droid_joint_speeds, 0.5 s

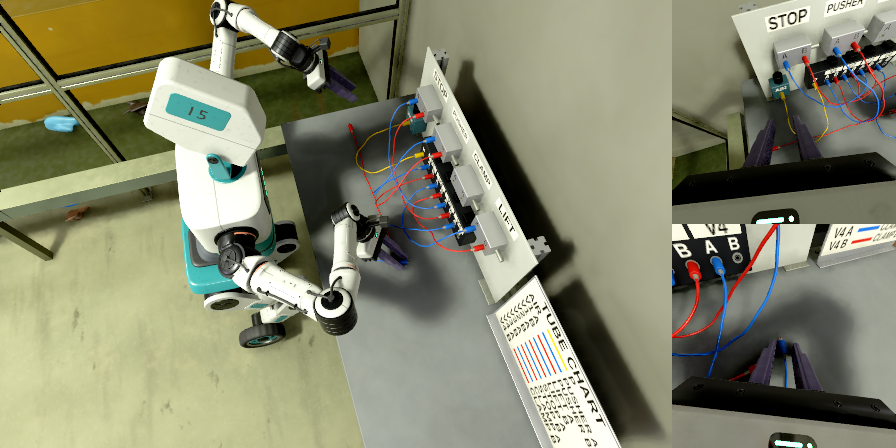R joints 118 46 -120 128 -119 88 116, 489 -274 867, 56 -36 -74, -54 -84 1, 29. L joints 149 55 -108 121 -80 77 57, 462 201 1098, 67 -10 -74, -15 -99 0, 34. Torso joints 230. Base. Camera 226 -708 2109, 8 44 -90, 97 -24 -3

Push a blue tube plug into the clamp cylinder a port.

[0.00, 0.01, 0.00, 0.01, -0.01, 0.00, 0.00, 1.00, 0.00, 0.00, 0.00, 0.00, 0.00, 0.00, 0.00, 0.74, 0.000, 0.000, 0.000, 0.000]
